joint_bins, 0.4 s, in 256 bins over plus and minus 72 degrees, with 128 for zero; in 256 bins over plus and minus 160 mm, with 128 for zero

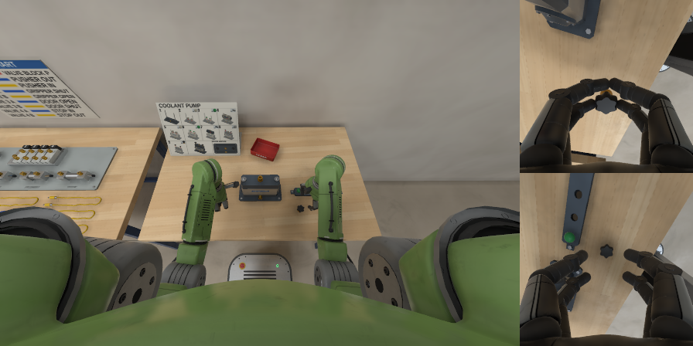R joints 4 -33 53 90 54 -141 -150, 381 -220 144, 1 0 -100, -94 -35 0, 48, tips 18 -32 146, 18 32 147, -18 32 147, -18 -32 147. L joints -6 -34 53 89 128 137 148, 374 168 132, 0 0 -100, -97 -25 0, 0, tips 18 10 141, 18 -3 139, -18 -22 145, -18 23 146. Torso joints 847. Base. Head 0 60. Camera 98 0 858, 50 0 -87, 0 -100 0

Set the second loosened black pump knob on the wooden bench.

128 128 128 128 128 128 128 97 128 128 128 128 128 128 128 128 128 128 128 128 129 134 110 128 143 105 137 0 128 128 128 128 127 128 128 127 129 128 130 129 128 128 128 128 128 128
